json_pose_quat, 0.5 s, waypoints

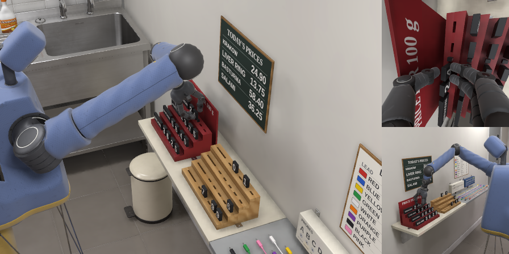R 809 51 149, 45 -3 -89, -89 6 -45, 22, tips 0 -24 177, 15 20 177, -15 21 178. Base. Camera -111 -1680 1449, 38 72 -58, 89 -46 1
{"arm": {"position": [0.809, 0.051, 0.149], "rotation": [0.159, -0.663, 0.711, -0.169], "gripper": 0.022, "thumb": [0.000, -0.024, 0.177], "index": [0.015, 0.020, 0.177], "middle": [-0.015, 0.021, 0.178]}, "base": [0.000, 0.000, 0.000]}

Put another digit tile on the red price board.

{"arm": {"position": [0.794, 0.017, 0.207], "thumb": [0.000, -0.023, 0.177], "index": [0.015, 0.021, 0.178]}, "base": [0.000, 0.000, -0.001]}
